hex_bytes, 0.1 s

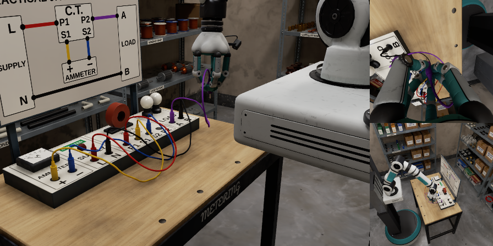R 65 292 1027, -4 99 -15, -29 -15 -95, 9, tips 0 -23 143, 8 -3 145, 4 6 142, -5 6 142, -9 -3 145. Base. Camera 1267, 0 36 93, 100 1 0

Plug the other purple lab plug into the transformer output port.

6AA8047F47738446EBF00800800800800800800800800800800800800800800800800800800
